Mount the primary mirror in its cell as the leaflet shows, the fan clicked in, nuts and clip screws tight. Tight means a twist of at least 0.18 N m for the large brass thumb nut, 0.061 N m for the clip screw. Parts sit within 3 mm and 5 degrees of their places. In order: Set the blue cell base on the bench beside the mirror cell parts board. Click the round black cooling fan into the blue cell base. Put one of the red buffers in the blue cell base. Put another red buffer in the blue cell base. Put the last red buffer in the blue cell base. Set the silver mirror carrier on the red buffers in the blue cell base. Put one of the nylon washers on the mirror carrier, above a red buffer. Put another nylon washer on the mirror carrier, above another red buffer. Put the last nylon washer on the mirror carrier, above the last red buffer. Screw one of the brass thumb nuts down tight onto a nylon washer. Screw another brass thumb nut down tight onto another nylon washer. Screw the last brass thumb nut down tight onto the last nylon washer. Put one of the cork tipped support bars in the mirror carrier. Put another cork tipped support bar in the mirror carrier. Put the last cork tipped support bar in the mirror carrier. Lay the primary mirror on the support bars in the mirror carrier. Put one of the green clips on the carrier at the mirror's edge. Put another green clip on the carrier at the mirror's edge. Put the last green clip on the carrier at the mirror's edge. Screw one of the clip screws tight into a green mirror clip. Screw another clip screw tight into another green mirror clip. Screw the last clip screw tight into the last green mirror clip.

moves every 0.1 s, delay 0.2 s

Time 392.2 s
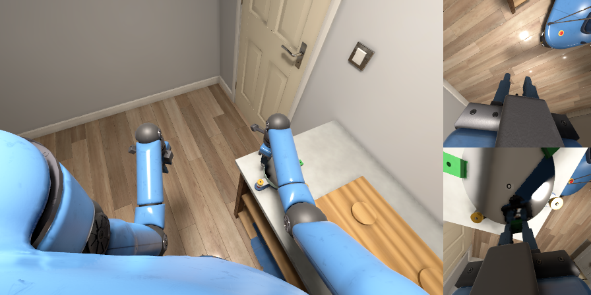C556 R545698363500600500442500419027e550638283 L442695353503600503479504402030e449656274

hold
hold
R501492498
R504485495
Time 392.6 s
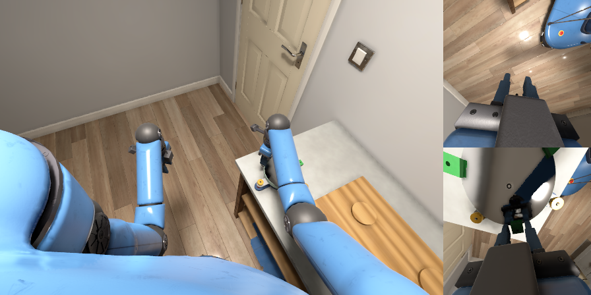C556 R545698363500600500442500419033e550638283 L442695352503600503479504402030e449656274

R513487482500498500500
R522492467500495500487
R527496459500491500500
R529497456500488500500
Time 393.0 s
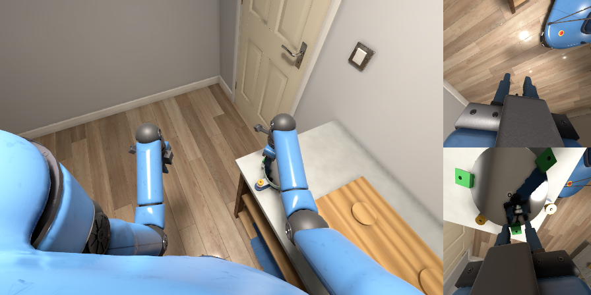C556 R551693355500600500445500417033e552643275 L442695352503600503479504402030e450656273

R530498455499484500500
R529498456499480500500
R529499456499478500500
R530500456499478499500
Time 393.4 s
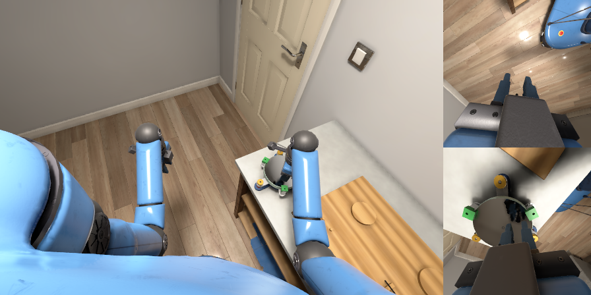C556 R563692336500600501466500406020e556652258 L442695353503600503479504402030e449656274

R530500456499477499500
R530500455499477500500
R530501455499477500500
R529501456500477499500
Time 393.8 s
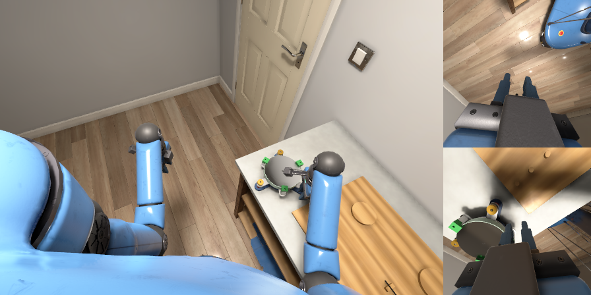C556 R576691317500600500500500400020e557656242 L442695352503600503479504402030e449656274

R529501456500477499500
R530502456499477499500
R530502456499476499500
R530503456499477500500
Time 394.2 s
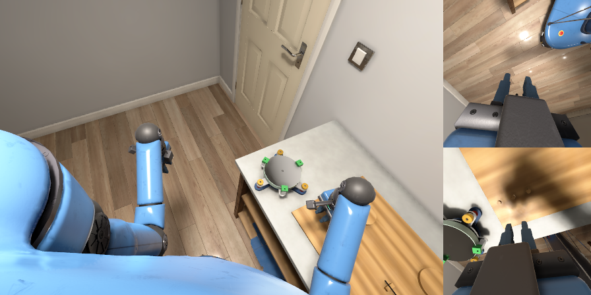C556 R587692300500600501530501405020e555657232 L442695353503600503479504402030e449656274

R530503456499477500500
R530503456499477499500
R529504456500477499500
R529505456500477499500
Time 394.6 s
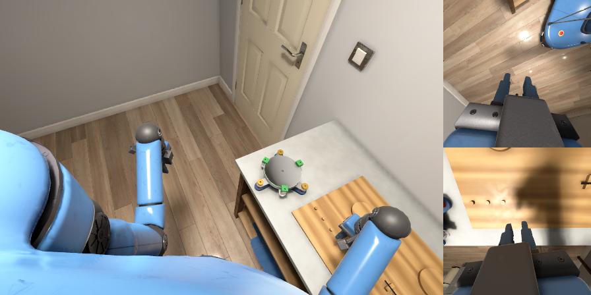C556 R602693278500600501564501423020e549657223 L442695353503600503479504402030e449656274

R530506456499477499500
R530507456499477499500
R530508456499478499500
R529509456499480499500
